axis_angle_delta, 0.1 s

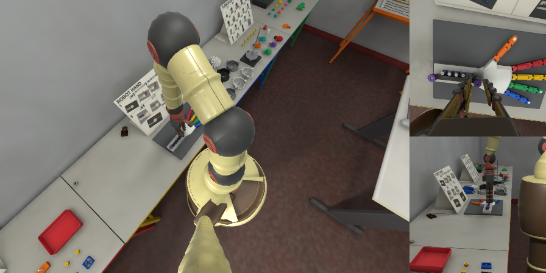R 401 -100 73, 0 -1 -100, 25 -97 1, 30. Camera 14 144 971, 26 -31 -91, -77 -64 0

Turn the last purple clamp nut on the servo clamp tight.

position: 0.0 0.0 0.0; rotation: -0.84 -0.54 -0.11 0.3; gripper: 0.0
